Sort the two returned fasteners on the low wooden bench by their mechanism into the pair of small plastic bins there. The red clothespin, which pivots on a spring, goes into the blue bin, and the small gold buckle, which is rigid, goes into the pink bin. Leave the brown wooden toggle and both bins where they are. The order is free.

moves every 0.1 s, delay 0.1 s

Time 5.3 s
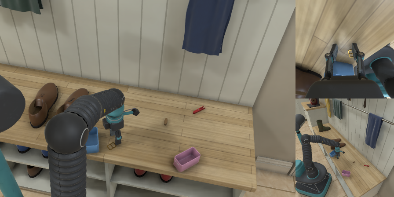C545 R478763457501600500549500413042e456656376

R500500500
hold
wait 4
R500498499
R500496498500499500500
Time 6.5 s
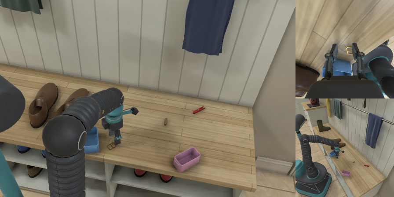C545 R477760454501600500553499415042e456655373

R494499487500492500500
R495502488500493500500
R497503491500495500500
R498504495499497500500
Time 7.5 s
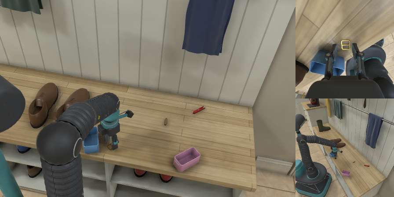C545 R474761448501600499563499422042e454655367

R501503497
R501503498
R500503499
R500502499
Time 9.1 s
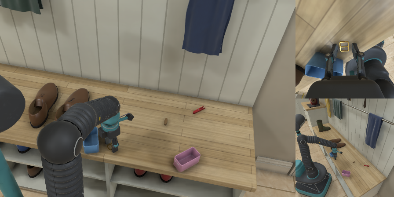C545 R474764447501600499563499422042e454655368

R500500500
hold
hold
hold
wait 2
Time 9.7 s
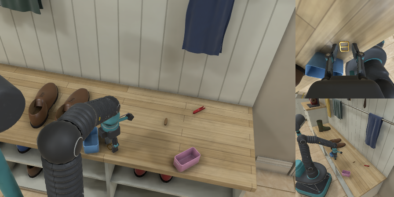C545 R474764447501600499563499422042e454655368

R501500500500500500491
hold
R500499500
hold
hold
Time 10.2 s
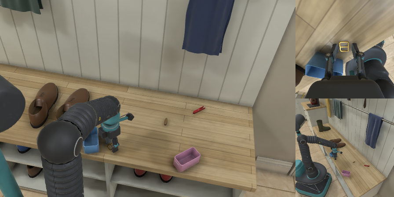C545 R474763447501600499563499422037e454655368

hold
R500500500500500500491
hold
hold
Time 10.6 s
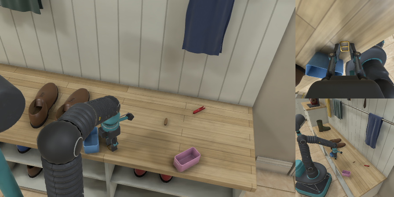C545 R474763447501600499563499422027e454655368

hold
R500500500500500500490
R500500500501500500490
R500500500501500500490
hold
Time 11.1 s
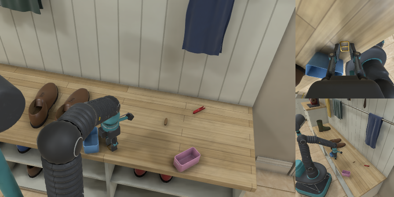C545 R474763447501600500563499422027e454655368

hold
R500499500
R500497500
R501494500
R502492500
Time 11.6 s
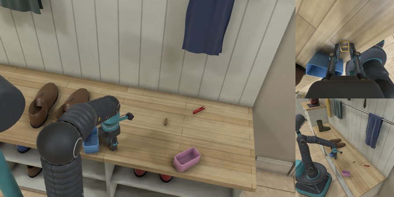C545 R474763447501600500563499422027e454655367

R501489500
R501486500499499500500
R502483499499496500500
R505482499500492500500
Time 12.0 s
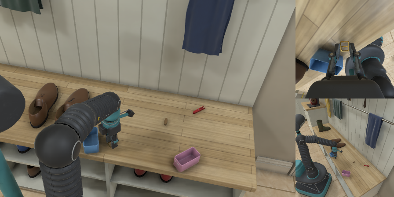C545 R475757447501600499564499423027e453654365

R508481498500490500500
R512481498500489500500
R517482497500488500500
R521483496500486500500
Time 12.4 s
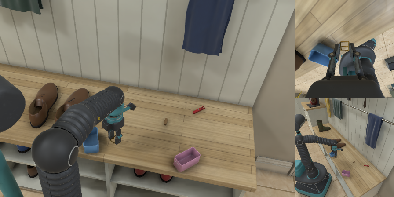C545 R480749446500600500576500435027e452654361

R525484496500486500500
R528486495499485499500
R531488494499484499500
R533490494500484500500
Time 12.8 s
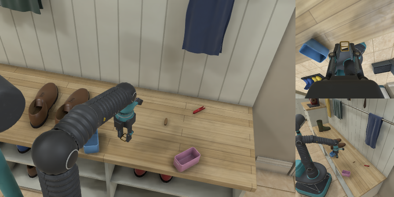C545 R492742444500600500589499454027e453654361

R534492494500484500500
R534494493500483499500
R534495493500483499500
R534496494500483499500
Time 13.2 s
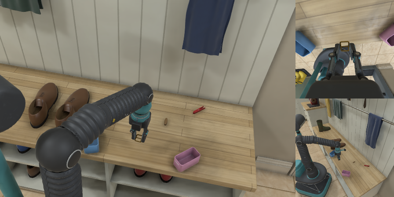C545 R504740441500600500597500474027e454654362

R535498494499483499500
R536500493499483499500
R535501493500483499500
R534501494500484499500
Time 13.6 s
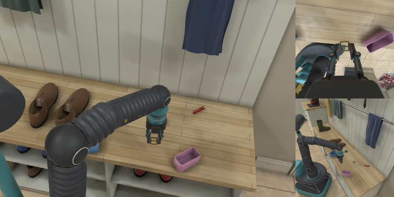C545 R521739437500600500600500502027e460655367

R533501494500484500500
R533502494500485500500
R531503494500486499500
R529505495500486499500
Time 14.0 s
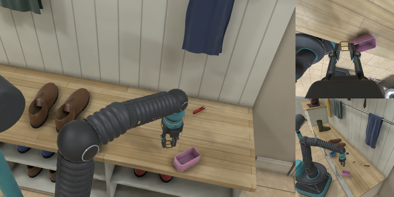C545 R533740435500600500598500522027e465656370

R526506495500487499500
R524507495500488500500
R521507496500489500500
R517509497500491500500
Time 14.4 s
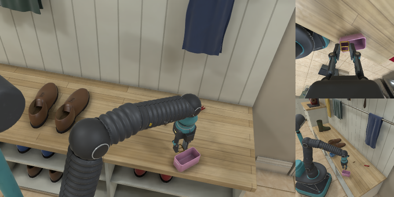C545 R544742432500600500592500540027e471657374

R514509497500492499500
R512508497500493499500
R509508498500494499500
R506508499500495500500
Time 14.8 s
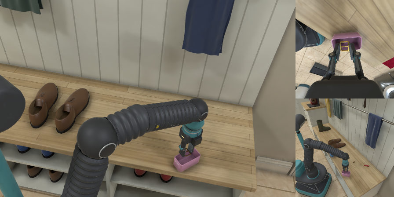C545 R550746431501600500586499551027e477659376

R503505499500497500500
R502502500
R501501500500499500500
hold
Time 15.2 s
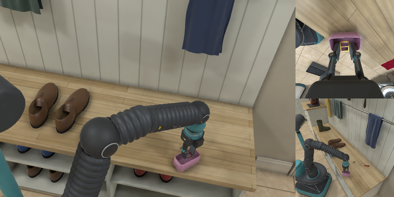C545 R551748430501600500584499554027e477659376

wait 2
R500501500
R500504500
R500507500
R500510500
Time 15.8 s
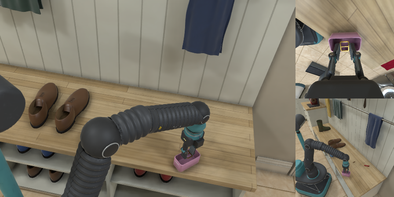C545 R551749430501600500584499554027e478659377

R500513500
R500516500
R499516500
R499516500
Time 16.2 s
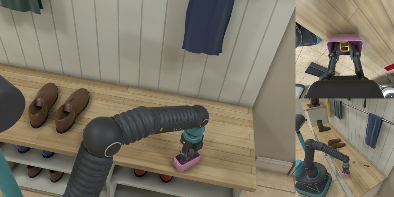C545 R551754430500600500584500554027e479660378

R499514500
R500512501
R500509500
R500506500
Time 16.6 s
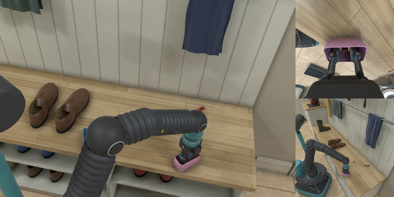C545 R551760431500600500584499554027e481661379

hold
hold
R500500500
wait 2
R500500500500500500514
R500500500500500500512
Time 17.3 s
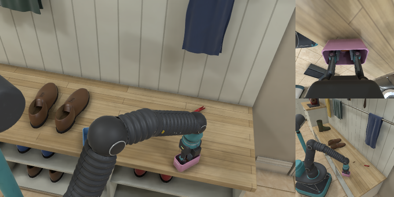C545 R551762431500600500584499554027e482661379

hold
hold
hold
hold
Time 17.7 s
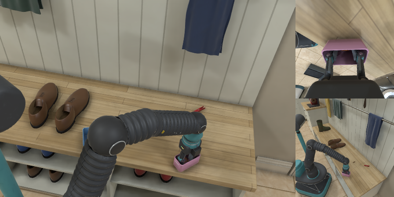C545 R551762431500600500584499554041e482661379

R500497499
R500492499
R500485499
R500478500
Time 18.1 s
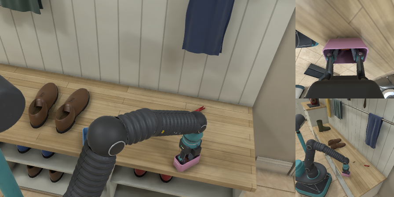C545 R551760430500600500584499554039e481661379

R500473500
R501472500
R501475500
R500482500
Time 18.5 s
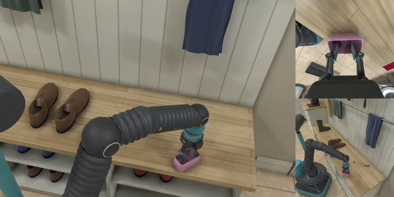C545 R551750430501600500584499554039e478659377

R500489500
hold
R500499500
hold
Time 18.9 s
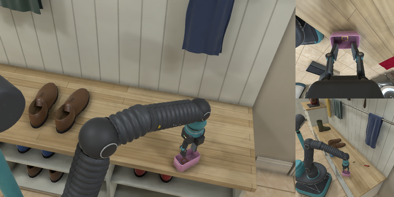C545 R551745430501600500584499554039e477659376

hold
R500500501500501500500
R501500503
R501500505500502500500
R501499506500504500500
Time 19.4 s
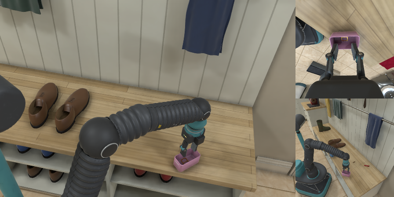C545 R552745431500600500585499553039e477659376

R501499508501505500500
R501499510501506500500
R501500512501507500500
R502499514501509499500
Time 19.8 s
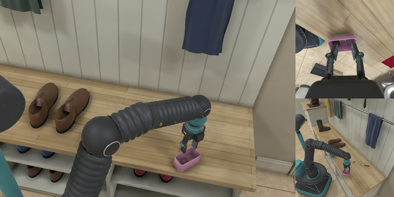C545 R552744435501600501589499546039e478660378

R502499516501510499500
R502499518502511500500
R502499519502512500500
R503499520502512500500
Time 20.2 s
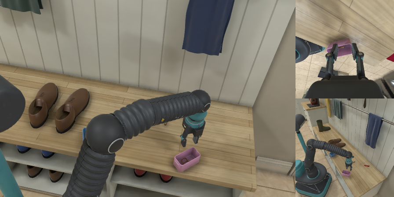C545 R553744442501600503595498532039e480661381

R503499522502513499500
R503500523502514500500
R503499524502515500500
R504499525502515499500
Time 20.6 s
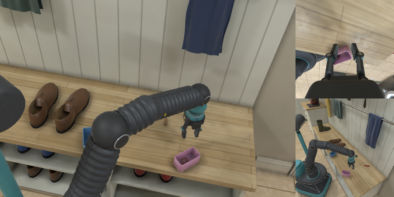C545 R555744451503600505599497513039e483663385

R504499526502516499500
R504499526503516500500
R505499527503517500500
R505499527503517499500
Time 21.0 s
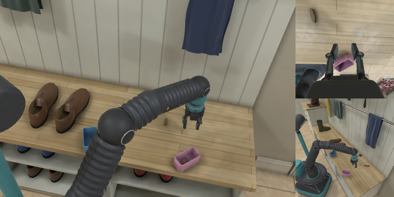C545 R557743463505600507599496489039e486666391

R505500528502517499500
R506501528502516500500
R507502527503516500500
R507501526503516499500
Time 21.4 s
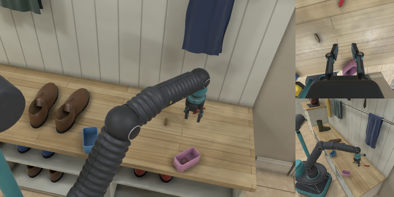C545 R560743474507599508593496464039e490671399

R507502525502516499500
R506503524502516500500
R506504524503515500500
R506504523503514499500
